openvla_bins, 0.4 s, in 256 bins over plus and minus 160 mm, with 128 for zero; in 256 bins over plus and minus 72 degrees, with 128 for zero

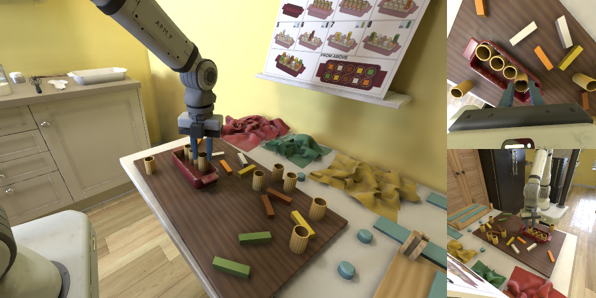R -60 18 593, -1 86 51, 98 10 -15, 30. Camera 404, 1 -86 -51

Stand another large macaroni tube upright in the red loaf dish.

128 136 134 128 128 128 59
